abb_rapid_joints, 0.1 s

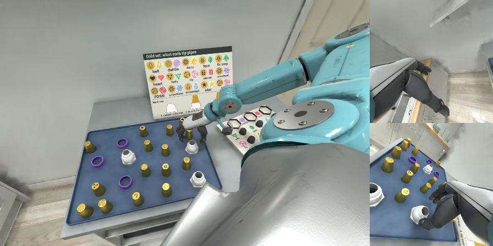R joints 55 100 -88 123 73 -17 0, 328 -396 896, 0 0 -100, 88 48 0, 58, tips 15 10 125, 21 83 125, 4 83 125. L joints 125 26 -54 64 67 -115 31, 521 226 1426, 0 0 -100, -100 0 0, 96, tips 15 12 123, 21 -106 124, 4 -106 125. Torso joints 344. Base. Head -52 46. Camera 105 -63 1401, 43 -55 -72, -79 -62 0
T_ROB_R: MoveAbsJ [54.7,100.2,-88.2,123.2,72.6,-17.2,0.0], vmax, fine, tool0;
T_ROB_R: g_MoveTo 57.9;
T_ROB_R: Set_thumb [15.2,10.5,124.7];
T_ROB_R: Set_index [21.1,83.2,125.4];
T_ROB_R: Set_middle [4.2,83.5,125.3];
T_ROB_L: MoveAbsJ [124.5,25.5,-53.9,63.7,67.4,-115.1,30.7], vmax, fine, tool0;
T_ROB_L: g_MoveTo 96.0;
T_ROB_L: Set_thumb [15.2,12.0,123.1];
T_ROB_L: Set_index [21.2,-105.7,124.2];
T_ROB_L: Set_middle [4.1,-106.2,125.3];
Set_torso [344.3];
Set_base [0.0,0.0,0.0];
Set_head [-52.0,46.0];

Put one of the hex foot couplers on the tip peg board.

T_ROB_R: MoveAbsJ [53.9,98.7,-89.3,121.5,70.9,-15.6,0.8], vmax, fine, tool0;
T_ROB_R: g_MoveTo 58.0;
T_ROB_R: Set_thumb [15.3,10.1,124.7];
T_ROB_R: Set_index [21.0,83.4,125.4];
